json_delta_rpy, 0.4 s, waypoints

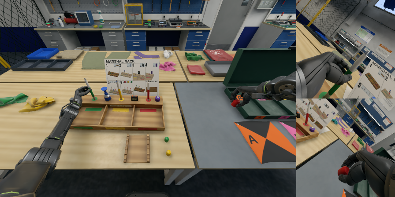R 467 -399 277, 0 0 -100, 100 4 0, 18, tips 13 24 104, 20 54 105, 5 54 105, -9 36 47, -19 35 43. L 706 405 160, 77 -64 -4, -63 -76 -14, 9, tips 12 -28 104, 18 -50 105, 3 -49 105, -11 -48 103, -23 -47 92. Base. Head 0 45. Camera 135 -1 639, 71 0 -71, 0 -100 0

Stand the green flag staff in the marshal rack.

{"right": {"position": {"x": -0.1, "y": 0.1, "z": 0.1}, "grip": 0.03, "thumb": {"thumb_x": 0.8, "thumb_y": 16.0, "thumb_z": -5.0}, "index": {"index_x": -0.8, "index_y": -5.8, "index_z": -2.2}, "middle": {"middle_x": -0.3, "middle_y": -9.9, "middle_z": -4.0}, "ring": {"ring_x": -0.1, "ring_y": 0.2, "ring_z": -0.3}, "little": {"little_x": 0.3, "little_y": 0.0, "little_z": 0.1}}, "left": {"position": {"x": 1.3, "y": 0.1, "z": -13.0}, "rotation": {"roll": 0.0, "pitch": 0.0, "yaw": 0.1}, "grip": 0.00, "thumb": {"thumb_x": -1.0, "thumb_y": -12.4, "thumb_z": -4.3}, "index": {"index_x": -0.5, "index_y": 7.3, "index_z": -2.7}, "middle": {"middle_x": 0.2, "middle_y": 2.9, "middle_z": -1.2}, "ring": {"ring_x": 0.1, "ring_y": 2.3, "ring_z": -1.0}, "little": {"little_x": 0.1, "little_y": -0.7, "little_z": 0.0}}}
